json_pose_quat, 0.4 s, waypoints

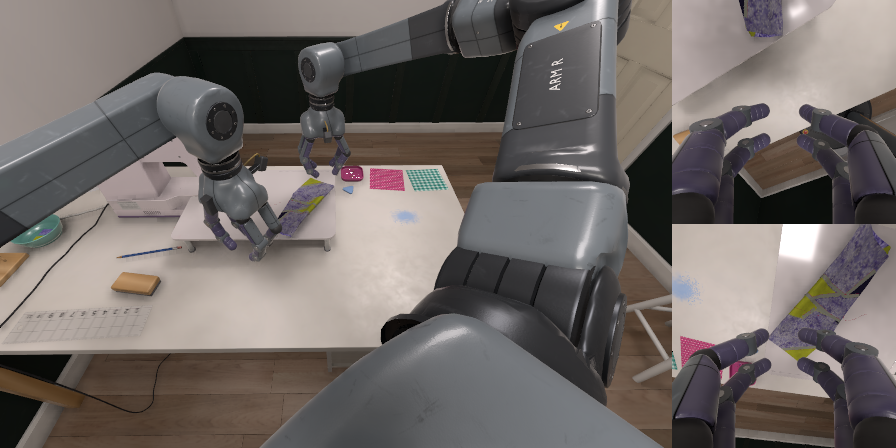R 593 -505 913, 0 0 -100, 55 83 0, 36, tips 22 -28 176, 22 27 176, -22 27 176, -22 -28 176. L 477 -185 951, 1 0 -100, -96 -27 -1, 36, tips 22 28 176, 22 -28 176, -22 -28 176, -22 28 176. Camera 106 -58 1381, 48 -49 -73, -71 -70 0
{"right": {"position": [0.593, -0.505, 0.913], "rotation": [0.001, 0.288, 0.958, 0.000], "gripper": 0.036, "thumb": [0.022, -0.028, 0.176], "index": [0.022, 0.027, 0.176], "middle": [-0.022, 0.027, 0.176], "ring": [-0.022, -0.028, 0.176]}, "left": {"position": [0.477, -0.185, 0.951], "rotation": [0.004, -0.798, 0.603, -0.002], "gripper": 0.036, "thumb": [0.022, 0.028, 0.176], "index": [0.022, -0.028, 0.176], "middle": [-0.022, -0.028, 0.176], "ring": [-0.022, 0.028, 0.176]}}

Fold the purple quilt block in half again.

{"right": {"position": [0.592, -0.479, 0.911], "rotation": [0.001, 0.156, 0.988, 0.001], "ring": [-0.022, -0.027, 0.176]}, "left": {"position": [0.469, -0.167, 0.959], "rotation": [0.005, -0.798, 0.603, 0.001], "gripper": 0.037, "ring": [-0.022, 0.027, 0.176]}}
